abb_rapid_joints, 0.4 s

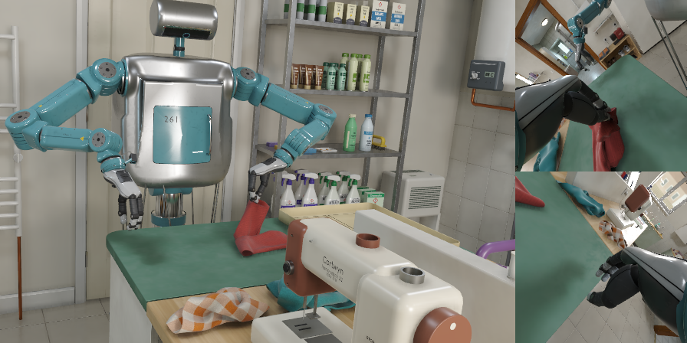R joints 35 56 -47 115 40 -61 34, 463 -249 958, 0 0 -100, 96 29 0, 36, tips 15 22 124, 21 72 126, 4 72 126. L joints 53 60 -70 113 98 -43 -45, 383 152 980, 4 -19 -98, -17 96 -20, 0, tips 13 -41 125, 22 -48 125, 2 -48 125. Torso joints 403. Base. Camera 1829 -559 1417, -88 43 -21, 43 90 7
T_ROB_R: MoveAbsJ [34.7,55.5,-46.9,114.6,39.7,-61.2,34.0], vmax, fine, tool0;
T_ROB_R: g_MoveTo 35.5;
T_ROB_R: Set_thumb [14.9,21.5,124.4];
T_ROB_R: Set_index [21.4,71.7,125.5];
T_ROB_R: Set_middle [3.9,72.3,125.5];
T_ROB_L: MoveAbsJ [52.9,60.5,-70.2,113.3,97.9,-42.8,-44.7], vmax, fine, tool0;
T_ROB_L: g_MoveTo 0.0;
T_ROB_L: Set_thumb [13.5,-40.7,124.9];
T_ROB_L: Set_index [21.9,-48.4,125.1];
T_ROB_L: Set_middle [2.1,-47.8,124.6];
Set_torso [403.0];
Set_base [0.0,0.0,0.0];

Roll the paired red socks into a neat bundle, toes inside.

T_ROB_R: MoveAbsJ [34.6,55.5,-47.0,114.4,39.7,-61.1,33.9], vmax, fine, tool0;
T_ROB_R: g_MoveTo 35.4;
T_ROB_R: Set_thumb [14.9,21.1,124.6];
T_ROB_R: Set_index [21.3,72.3,125.5];
T_ROB_R: Set_middle [3.8,72.2,125.0];
T_ROB_L: MoveAbsJ [56.7,59.8,-70.6,119.5,95.8,-41.2,-36.3], vmax, fine, tool0;
T_ROB_L: Set_thumb [19.0,-75.1,107.8];
T_ROB_L: Set_index [17.7,-25.9,113.2];
T_ROB_L: Set_middle [4.7,-39.1,119.5];
Set_torso [404.0];
Set_base [0.0,0.2,0.0];
